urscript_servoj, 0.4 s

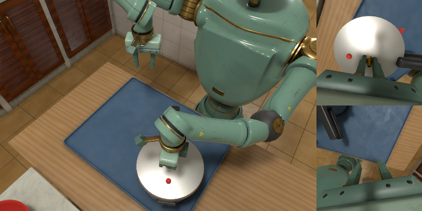R joints 125 51 -93 118 -108 120 -5, 400 -210 259, 0 0 -100, 54 -84 0, 46. L joints 87 3 -54 57 118 -146 -141, 597 63 163, 0 1 -100, -89 -45 0, 19. Torso joints 306. Base. Camera 847 217 846, -46 -37 -80, -64 77 0
servoj([2.1735, 0.8840, -1.6238, 2.0628, -1.8843, 2.0952, -0.0891]) # right
rq_move(148) # right
servoj([1.5190, 0.0505, -0.9385, 0.9893, 2.0544, -2.5542, -2.4553]) # left
rq_move(212) # left
set_torso([0.306])
set_base([0.000, 0.000, 0.0000])

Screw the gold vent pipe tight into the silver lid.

servoj([1.5185, 0.0540, -0.9385, 0.9938, 2.0586, -2.5565, -2.4600]) # left
rq_move(177) # left
set_base([0.000, 0.000, -0.0001])
